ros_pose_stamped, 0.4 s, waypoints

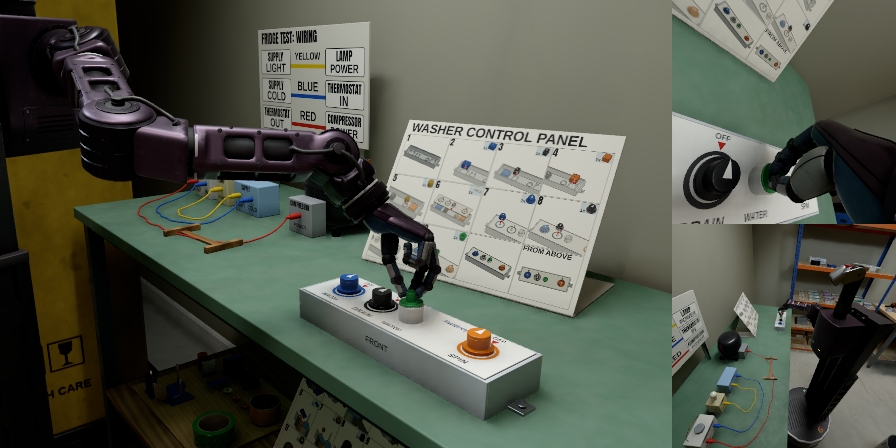R 120 -719 90, -20 -19 -96, 61 -79 3, 4, tips 13 30 105, 20 44 105, 7 50 106, -9 36 47, -18 35 43. Base. Camera -557 -1039 380, 81 52 -26, 54 -84 0
pose: {position: {x: 0.1199, y: -0.7193, z: 0.0897}, orientation: {x: 0.938, y: 0.316, z: -0.125, w: 0.059}}
gripper: {position: 0.0038}
thumb: {thumb_x: 0.0127, thumb_y: 0.0305, thumb_z: 0.1045}
index: {index_x: 0.0198, index_y: 0.0436, index_z: 0.1047}
middle: {middle_x: 0.0069, middle_y: 0.0501, middle_z: 0.1056}
ring: {ring_x: -0.0087, ring_y: 0.0364, ring_z: 0.0468}
little: {little_x: -0.0183, little_y: 0.0349, little_z: 0.0426}
base: {forward: 0.0000, left: 0.0000, turn_left: 0.000}

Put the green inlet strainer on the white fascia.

pose: {position: {x: 0.1200, y: -0.7187, z: 0.1012}, orientation: {x: 0.938, y: 0.316, z: -0.125, w: 0.058}}
gripper: {position: 0.0108}
thumb: {thumb_x: 0.0128, thumb_y: 0.0259, thumb_z: 0.1047}
index: {index_x: 0.0198, index_y: 0.0484, index_z: 0.1047}
middle: {middle_x: 0.0073, middle_y: 0.0548, middle_z: 0.1054}
ring: {ring_x: -0.0090, ring_y: 0.0359, ring_z: 0.0463}
little: {little_x: -0.0179, little_y: 0.0344, little_z: 0.0429}
base: {forward: 0.0000, left: -0.0001, turn_left: 0.000}
